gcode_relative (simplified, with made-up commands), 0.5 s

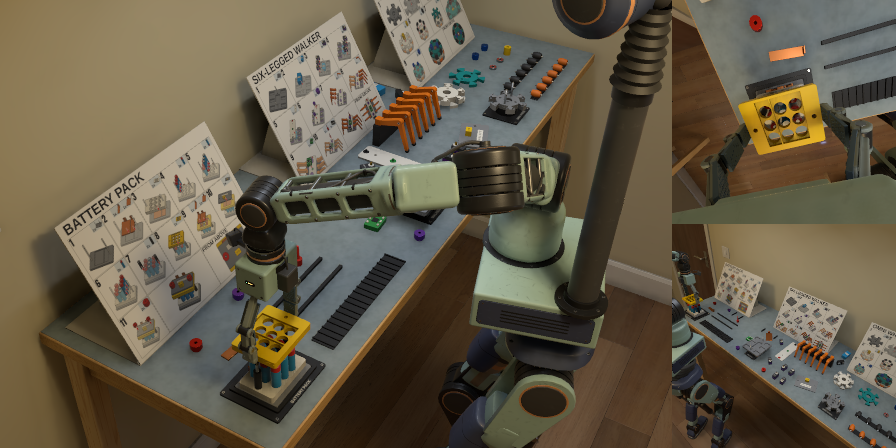R 427 294 122, 0 0 -100, -26 -97 1, 113. Base. Camera 46 1272 1173, 21 -76 -61, -96 -27 1

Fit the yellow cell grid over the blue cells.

G91 G1 X0.6 Y0.4 Z-4.0 A0.0 B0.0 C0.0 S103.6
